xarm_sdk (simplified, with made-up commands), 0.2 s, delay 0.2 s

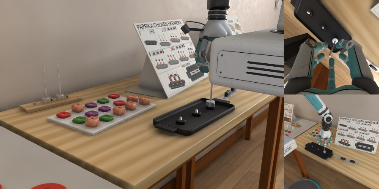R 358 -199 139, -8 18 -98, -21 -96 -16, 46, tips 0 -31 147, 29 -9 147, 18 25 146, -18 25 146, -29 -9 146. Base. Camera -70 669 334, 61 -74 -29, -77 -64 0
arm.set_servo_cartesian([357.8, -198.8, 138.7, -170.5, 6.7, -11.2])
arm.set_gripper_position(245)
arm.move_thumb(0.0, -30.6, 146.6)
arm.move_index(29.3, -9.3, 147.0)
arm.move_middle(17.9, 25.3, 146.5)
arm.move_ring(-17.8, 24.9, 146.3)
arm.move_little(-29.2, -9.3, 146.5)
base.move(0.0, 0.0, 0.0)

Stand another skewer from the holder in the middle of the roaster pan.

arm.set_servo_cartesian([356.1, -196.5, 186.9, -179.9, -0.2, -11.7])
arm.set_gripper_position(244)
arm.move_index(29.2, -9.7, 147.1)
arm.move_middle(17.5, 25.7, 146.2)
arm.move_ring(-17.8, 24.8, 146.3)
arm.move_little(-29.5, -9.3, 146.6)
